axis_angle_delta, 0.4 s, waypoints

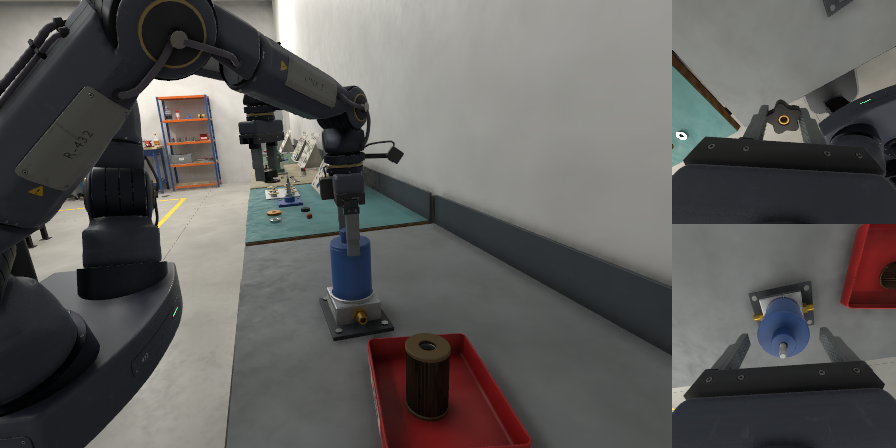R 512 37 996, 0 0 -100, 0 -100 0, 101. L 357 281 1090, 0 0 -100, -50 -87 0, 44. Base. Camera 435 -580 1205, 9 96 -28, 99 -11 -6

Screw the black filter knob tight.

right position: -0.3 -0.6 5.4; rotation: 0.05 0.99 -0.14 0.2; gripper: 11.0
left position: 0.0 0.0 0.0; rotation: 0.99 -0.08 0.11 0.1; gripper: 3.4
base: 0.0 0.0 0.0
